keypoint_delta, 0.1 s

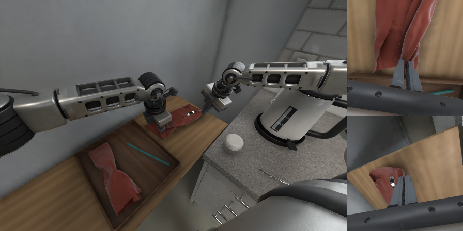R 141 396 424, -25 95 18, 53 29 -80, 2. L -51 398 330, 5 99 13, 56 8 -82, 7. Base. Head -22 45. Camera 444, 0 71 71, 100 0 0

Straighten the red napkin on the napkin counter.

R502493497507505490503501497 L508495491500502498494500505 B500500500 E500500
